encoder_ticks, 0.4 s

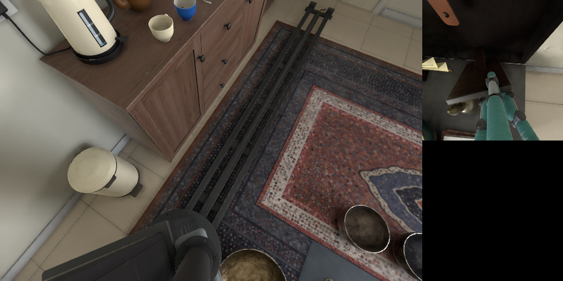R joints 14 37 99 90 0 -55 -19, 537 -352 432, 51 -34 -79, -16 -94 30, 20. Torso joints 602. Base. Camera -139 228 1297, -34 14 -93, 37 93 0
2205,2471,3173,3077,2050,1428,1832,20,602,0,0,2048

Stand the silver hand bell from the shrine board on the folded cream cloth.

2207,2419,3083,3093,2065,1623,1820,0,602,0,0,2048
